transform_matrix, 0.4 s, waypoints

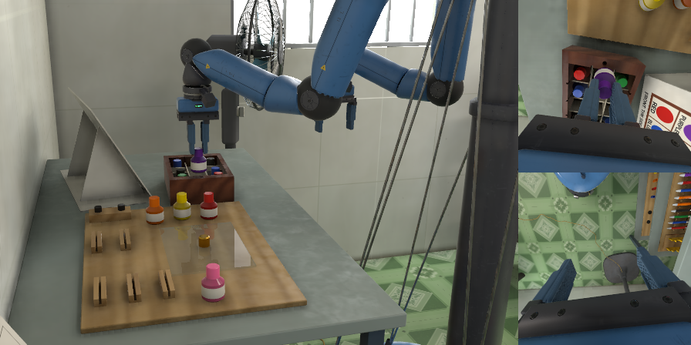R 390 -217 120, 0 0 -100, 54 84 0, 94. L 514 254 133, 0 0 -100, 68 74 0, 20. Base. Camera -396 1317 496, 54 -79 -29, -82 -57 1
right matrix: -0.841 0.541 0.002 0.390 0.541 0.841 0.000 -0.217 -0.001 0.001 -1.000 0.120; gripper: 0.094
left matrix: -0.737 0.676 -0.001 0.514 0.676 0.737 0.004 0.254 0.003 0.002 -1.000 0.133; gripper: 0.020
base: 0.000 0.000 0.000

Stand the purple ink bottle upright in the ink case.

right matrix: -0.841 0.541 0.002 0.390 0.541 0.841 0.000 -0.216 -0.002 0.002 -1.000 0.120
left matrix: -0.737 0.676 0.002 0.519 0.676 0.737 -0.001 0.242 -0.002 0.000 -1.000 0.127; gripper: 0.000
